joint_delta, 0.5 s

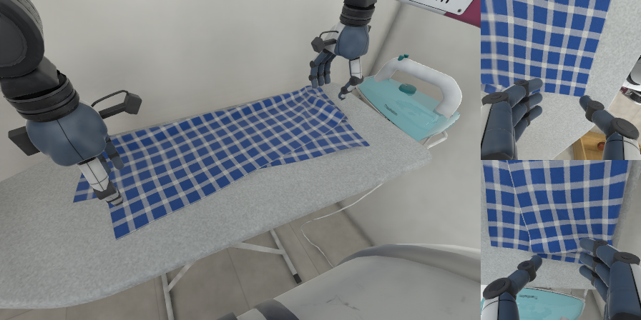R joints 126 62 77 84 -82 -95 13, 606 -447 961, 0 0 -100, 99 14 0, 54, tips 0 -37 145, 23 35 147, 0 35 146, -23 35 147. L joints 120 32 90 112 103 92 -87, 503 87 962, 0 0 -100, -98 -22 0, 54, tips 0 37 145, 23 -34 147, 0 -35 147, -23 -35 146. Torso joints 127. Camera 216 -31 1262, 61 -26 -75, -38 -92 0

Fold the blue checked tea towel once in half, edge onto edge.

R499502499503501500502501t500500499i500500500m500500500r500501500 L491504508511499501473501t500500500i500500500m500500500r500499500
